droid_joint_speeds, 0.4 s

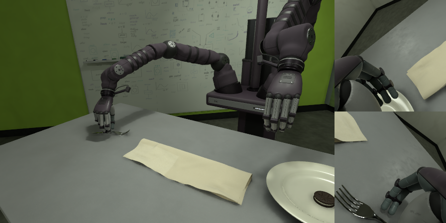R joints 25 59 25 49 -18 44 -42, 786 -379 28, -1 0 -100, 87 49 -1, 24, tips 15 22 140, 23 62 140, 6 62 140, -9 32 70, -22 32 63. L joints -22 25 -25 102 -27 20 22, 671 278 172, 0 0 -100, -100 -5 0, 28, tips 15 -21 139, 21 -63 141, 4 -63 140, -13 -64 136, -28 -67 121. Torso joints 420. Camera 1270 405 432, -70 -62 -36, -64 76 -5

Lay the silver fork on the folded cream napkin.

[0.03, 0.04, 0.01, 0.00, 0.01, -0.05, -0.04, 0.78, 0.000, 0.000, 0.000, 0.000, 0.000, 0.000, 0.000, 0.000, 0.000, 0.000, 0.000, 0.000, 0.000, 0.000, 0.000, 0.00, 0.00, 0.00, 0.00, 0.00, 0.00, 0.00, 0.76, 0.000, 0.000, 0.000, 0.000, 0.000, 0.000, 0.000, 0.000, 0.000, 0.000, 0.000, 0.000, 0.000, 0.000, 0.000, 0.000]
